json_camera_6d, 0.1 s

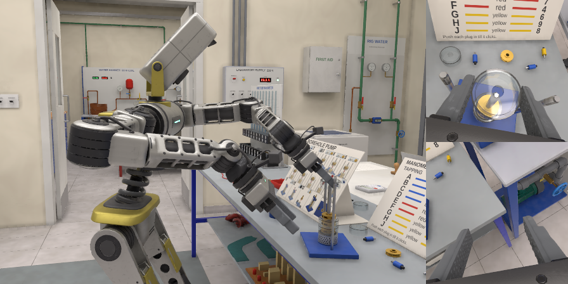R 175 178 850, 71 70 1, -12 13 -98, 65. L 354 118 1141, 71 70 4, -7 13 -99, 57. Base. Camera 476, 1 -99 -13
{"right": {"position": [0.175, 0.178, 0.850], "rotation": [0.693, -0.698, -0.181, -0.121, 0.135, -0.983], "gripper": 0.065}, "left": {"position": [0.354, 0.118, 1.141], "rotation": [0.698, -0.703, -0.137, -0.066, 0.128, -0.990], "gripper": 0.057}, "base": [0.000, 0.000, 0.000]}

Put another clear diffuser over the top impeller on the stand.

{"right": {"position": [0.175, 0.178, 0.850], "rotation": [0.693, -0.698, -0.181, -0.121, 0.135, -0.983], "gripper": 0.065}, "left": {"position": [0.353, 0.136, 1.143], "rotation": [0.698, -0.703, -0.137, -0.066, 0.127, -0.990], "gripper": 0.049}, "base": [0.000, 0.000, 0.000]}
